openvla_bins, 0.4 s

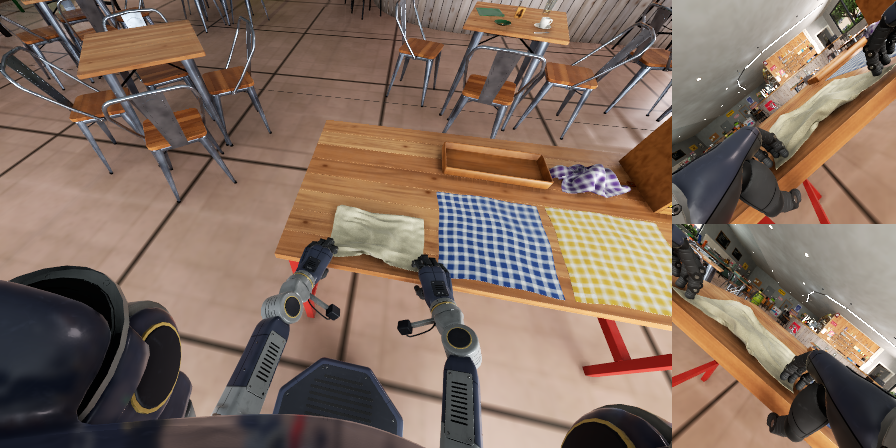R 230 151 709, -1 10 100, -1 -99 10, 52, tips 15 16 124, 21 81 125, 4 85 125, -13 81 122, -27 82 109. L -20 109 738, 20 14 97, -35 94 -6, 52, tips 15 -16 125, 21 -79 126, 3 -88 126, -13 -78 122, -27 -79 109. Base. Head 12 54. Camera 661, 0 -58 -81

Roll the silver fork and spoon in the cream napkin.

126 133 125 155 128 128 110 128 133 128 128 124 128 128 125 128 128 124 128 128 125 128 127 134 125 153 137 121 68 129 119 126 128 134 127 128 136 127 128 131 128 128 131 128 128 128 128 128 128
